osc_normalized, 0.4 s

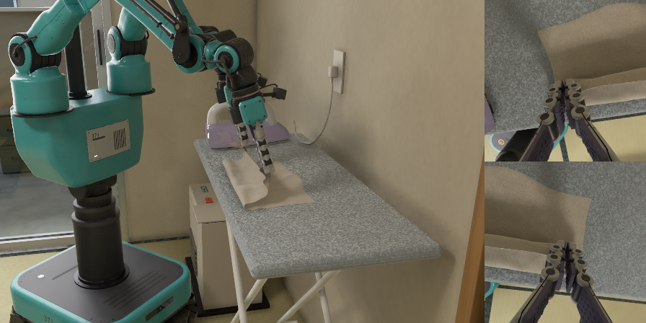R 760 -127 845, 25 14 -96, 70 -71 8, 2. L 601 25 843, 15 16 -98, 73 -69 0, 2. Camera 1284 -1052 1213, -51 80 -32, 84 54 0

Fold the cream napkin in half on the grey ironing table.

[0.260, 0.254, -0.191, -0.248, 0.141, -0.012, 0.93, 0.245, 0.251, -0.187, -0.197, 0.188, -0.012, 0.93]
